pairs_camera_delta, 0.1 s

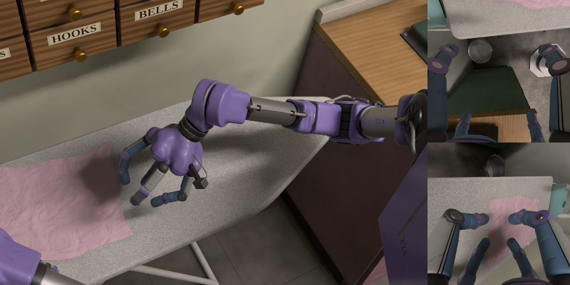R -158 103 1330, -59 68 43, -79 -60 -13, 60, tips 0 -40 179, 40 0 179, 0 40 179, -40 0 179. L -335 316 1030, -9 58 81, 39 -73 56, 195, tips 0 110 179, 110 0 179, 0 -110 179, -110 0 179. Camera 2136, 9 -58 -81

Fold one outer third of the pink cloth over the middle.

R: position x=-1 y=+1 z=+1 grip=-1 thumb thumb_x=+0 thumb_y=+0 thumb_z=-1 index index_x=+0 index_y=+0 index_z=+0 middle middle_x=+0 middle_y=+0 middle_z=+0 ring ring_x=+0 ring_y=+0 ring_z=+0 | L: position x=+0 y=+0 z=+0
